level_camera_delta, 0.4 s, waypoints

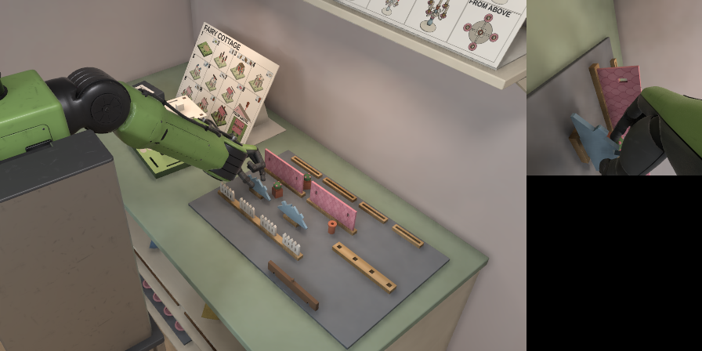R -11 978 1147, 48 69 -54, 75 -1 66, 14, tips 15 27 124, 16 68 126, 6 44 74, -10 40 66. Base. Camera 1859, 1 64 77, 100 -1 0

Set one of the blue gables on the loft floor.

R499507500500500501501t500500500i500499500m500500500r500500500 B500500500
